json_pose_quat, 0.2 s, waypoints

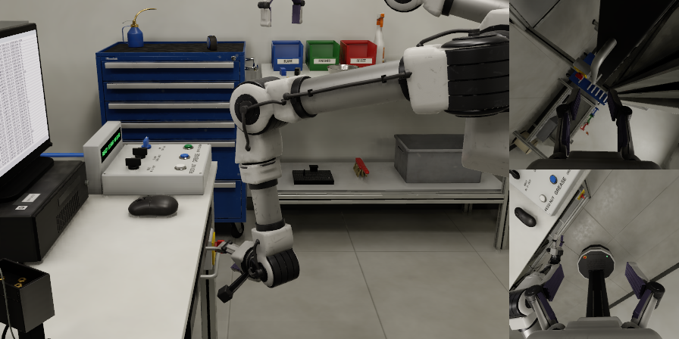R 668 8 509, 0 0 -100, 0 -100 0, 96. L 592 254 17, 91 -26 -33, 41 41 82, 45. Camera -284 1047 625, 67 -67 -32, -71 -71 0
{"right": {"position": [0.668, 0.008, 0.509], "rotation": [0.001, 1.000, 0.000, -0.001], "gripper": 0.096}, "left": {"position": [0.592, 0.254, 0.017], "rotation": [0.536, 0.500, 0.644, 0.217], "gripper": 0.045}}

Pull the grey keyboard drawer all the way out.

{"left": {"position": [0.607, 0.256, 0.006], "rotation": [0.537, 0.500, 0.644, 0.218]}}
